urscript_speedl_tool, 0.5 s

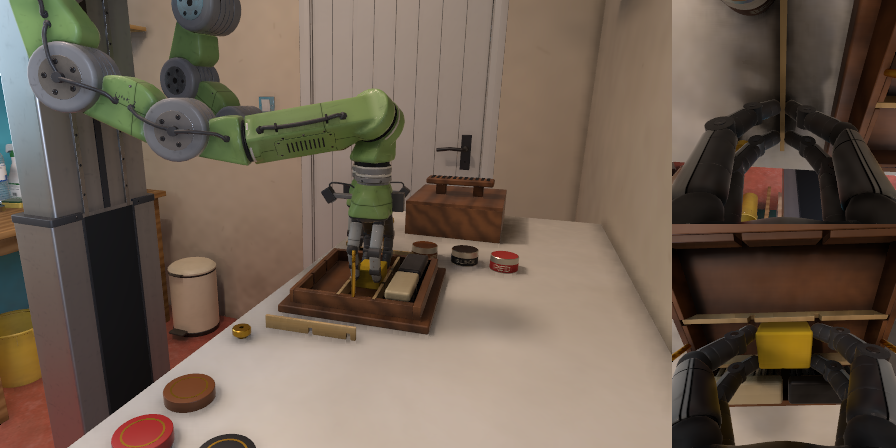R 62 285 771, 0 100 0, 31 0 95, 52, tips 19 -33 146, 18 34 147, -18 34 146, -18 -33 146. L 64 311 963, 0 100 0, -32 0 -95, 2, tips 18 7 147, 18 -11 146, -18 -10 146, -18 8 147. Base. Camera 333, 0 26 97, 100 0 0

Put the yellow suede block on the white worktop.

speedl(in_tool([0.001, -0.002, -0.054, 0.00, 0.00, 0.00]), a=5) # right
rq_move(181) # right
set_thumb([0.000, 0.000, 0.000]) # right
set_index([0.000, 0.000, 0.000]) # right
set_middle([0.000, 0.000, 0.000]) # right
set_ring([0.000, 0.000, 0.000]) # right
speedl(in_tool([0.000, -0.001, -0.032, 0.00, 0.00, 0.00]), a=5) # left
rq_move(211) # left
set_thumb([0.000, 0.023, 0.001]) # left
set_index([0.000, -0.023, 0.001]) # left
set_middle([0.000, -0.023, 0.001]) # left
set_ring([0.000, 0.025, 0.001]) # left
set_base([0.000, 0.000, 0.000])
